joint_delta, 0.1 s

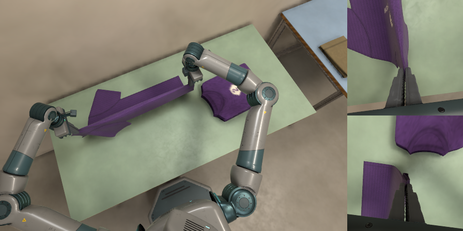R joints 103 44 -86 86 -82 104 -47, 660 -312 248, 0 0 -100, -100 -1 0, 4. L joints 114 44 -103 87 -74 94 -49, 654 321 248, 0 0 -100, -100 -1 0, 4. Torso joints 635. Base. Camera 200 -48 1234, 32 -10 -94, -40 -92 -3

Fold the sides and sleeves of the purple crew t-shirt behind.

R490515500533498490517497 L494514498530494489515497 B500500500
